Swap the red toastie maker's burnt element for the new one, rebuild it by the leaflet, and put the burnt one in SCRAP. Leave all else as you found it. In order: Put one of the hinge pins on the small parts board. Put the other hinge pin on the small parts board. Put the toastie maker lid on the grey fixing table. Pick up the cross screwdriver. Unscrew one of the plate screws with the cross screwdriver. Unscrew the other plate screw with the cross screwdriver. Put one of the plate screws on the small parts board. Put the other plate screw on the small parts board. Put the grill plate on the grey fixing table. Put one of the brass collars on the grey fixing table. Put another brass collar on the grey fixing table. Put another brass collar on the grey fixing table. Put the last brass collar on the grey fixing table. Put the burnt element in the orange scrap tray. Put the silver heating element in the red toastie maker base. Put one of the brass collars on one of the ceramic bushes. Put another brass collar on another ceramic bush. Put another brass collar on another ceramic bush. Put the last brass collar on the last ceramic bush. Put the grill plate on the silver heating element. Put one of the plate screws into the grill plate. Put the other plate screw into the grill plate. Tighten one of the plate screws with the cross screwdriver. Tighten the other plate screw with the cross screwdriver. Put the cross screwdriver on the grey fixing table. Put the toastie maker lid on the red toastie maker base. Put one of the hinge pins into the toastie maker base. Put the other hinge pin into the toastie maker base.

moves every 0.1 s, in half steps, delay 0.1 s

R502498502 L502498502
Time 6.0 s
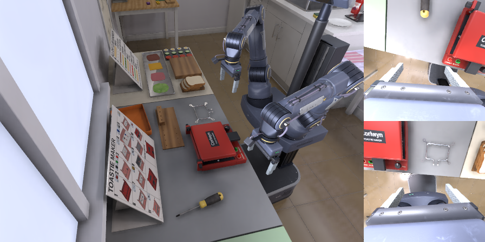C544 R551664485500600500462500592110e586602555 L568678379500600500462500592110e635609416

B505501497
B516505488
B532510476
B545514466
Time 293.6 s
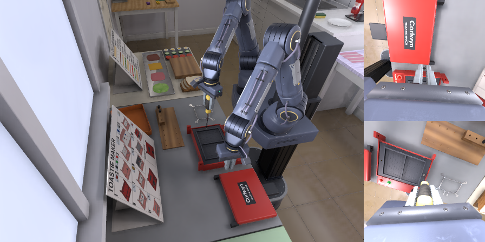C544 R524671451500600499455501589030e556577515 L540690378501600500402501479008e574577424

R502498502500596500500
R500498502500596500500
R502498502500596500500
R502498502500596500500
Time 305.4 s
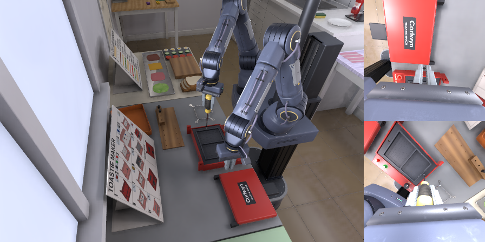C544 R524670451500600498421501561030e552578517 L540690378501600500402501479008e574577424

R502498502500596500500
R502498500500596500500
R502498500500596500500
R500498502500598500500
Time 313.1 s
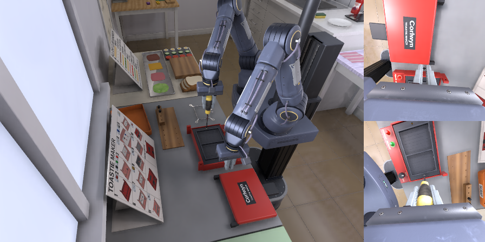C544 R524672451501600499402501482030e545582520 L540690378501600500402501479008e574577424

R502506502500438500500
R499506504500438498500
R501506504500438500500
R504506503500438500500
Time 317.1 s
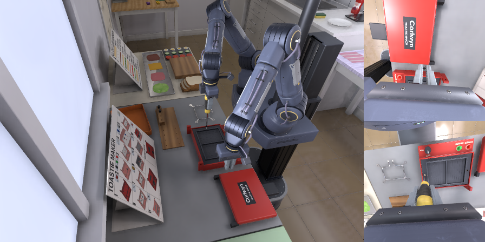C544 R523670452502600501501501400030e537587524 L540690378501600500402501479008e574577424

R502498502500596500500
R500498502500596500500
R502498502500594500500
R502498502500596500500
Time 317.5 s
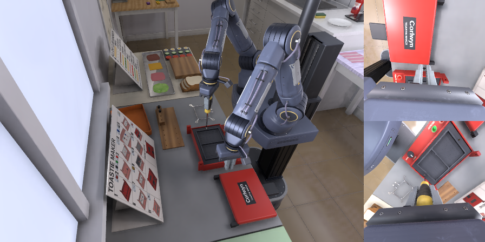C544 R524670452502600499437501422030e542583522 L540690378501600500402501479008e574577424

R502498502500596500500
R502498500502596500500
R502498502500596500500
R502500502500596500500
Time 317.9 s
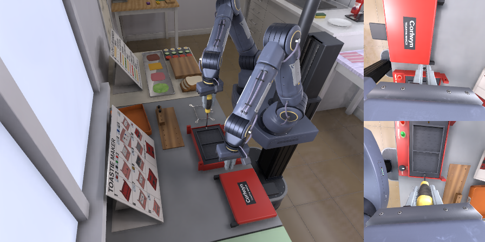C544 R524670451501600499402501479030e547581520 L540690378501600500402501479008e574577424

R502500502500596500500
R502498500500596500500
R500496500500596500500
R502498502500596500500
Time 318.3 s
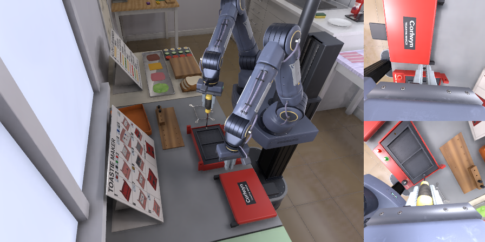C544 R524670451500600498411501545030e551579518 L540690378501600500402501479008e574577424

R502498502500596500500
R502498502500596500500
R500498502500598500500
R502498502500598500500
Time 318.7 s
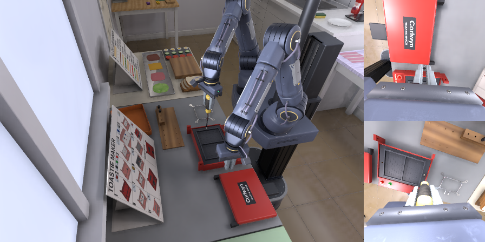C544 R524670451499600499459501591030e556577515 L540690378501600500402501479008e574577424

R502498502500598500500
R502498502500594500500
R502498502500594500500
R502498502500594500500
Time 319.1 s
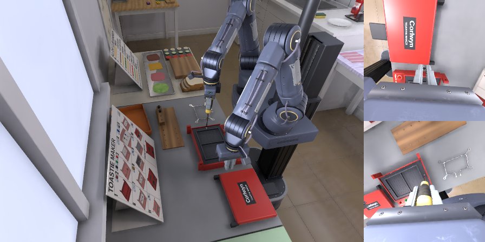C544 R524670451499600499526501596030e561576511 L540690378501600500402501479008e574577424

R502500502500596500500
R502500502500578500500
R504498503500538502500
hold
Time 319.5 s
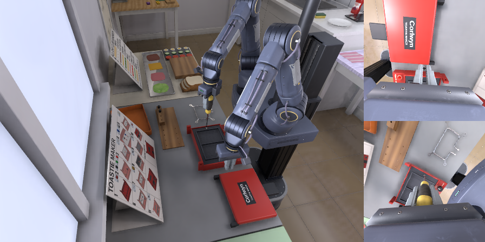C544 R523670451499600500575501566030e565576508 L540690378501600500402501479008e574577424

R502498502500500500500
hold
hold
R502498502500500500500
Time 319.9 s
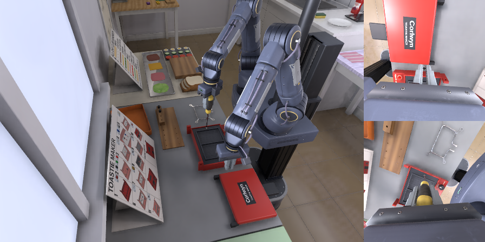C544 R523670451499600500576501565029e565576508 L540690378501600500402501479008e574577424

hold
hold
hold
hold
R502498500
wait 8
R502500502
R502504502
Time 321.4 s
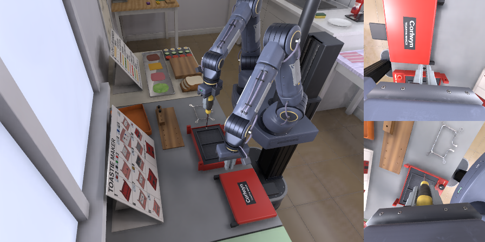C544 R523670451499600500576501565029e565576508 L540690378501600500402501479008e574577424

hold
R502504500
R502504500
R502504502
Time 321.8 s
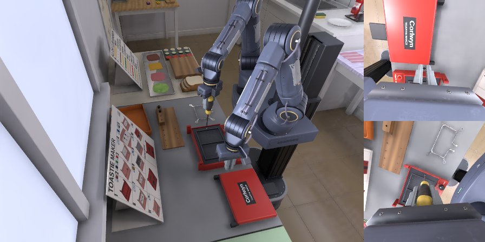C544 R523671451499600501576500565029e564576507 L540690378501600500402501479008e574577424

R502504502
hold
hold
hold
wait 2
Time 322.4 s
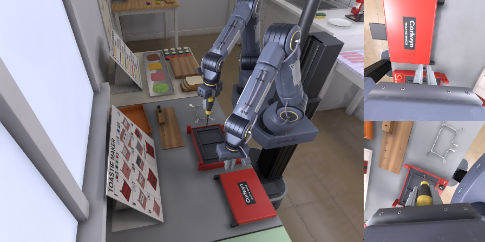C544 R523671451499600501576500565029e564576507 L540690378501600500402501479008e574577424

hold
hold
R502504502
R502506500500488500500
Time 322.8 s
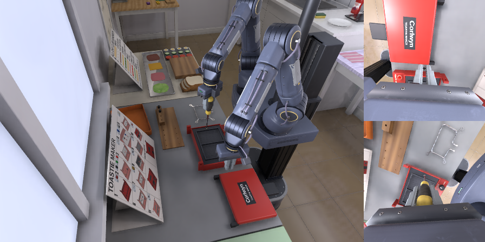C544 R523672451499600501576500565029e564576507 L540690378501600500402501479008e574577424

R502506500500464500500
R502506500500446500500
R501506504498438500500
R501506504498438500500
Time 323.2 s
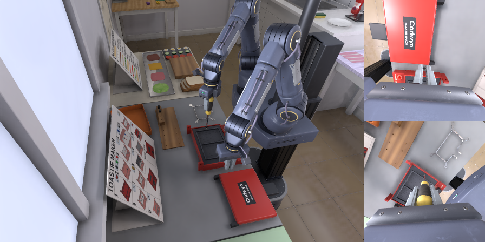C544 R524672450499600501552500585029e562576509 L540690378501600500402501479008e574577424

R501506504498438500500
R502506502500438500500
R502506502500438500500
R502506502500436500500
